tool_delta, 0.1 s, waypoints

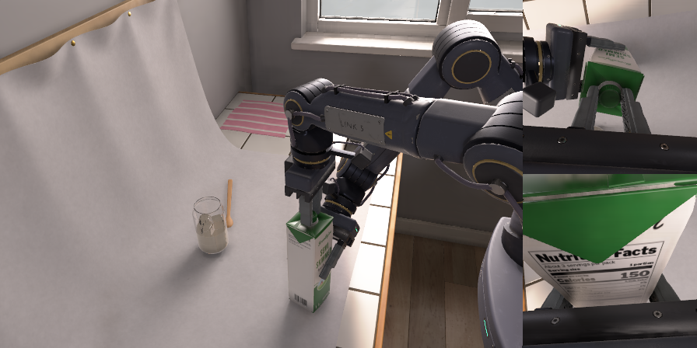R 60 664 597, -52 53 -67, -78 1 62, 67. L 63 527 601, 0 100 0, -51 0 -86, 26. Camera 769, -3 58 81, 100 5 0

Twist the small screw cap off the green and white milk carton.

R500500499499500499488 L499500500500500420487
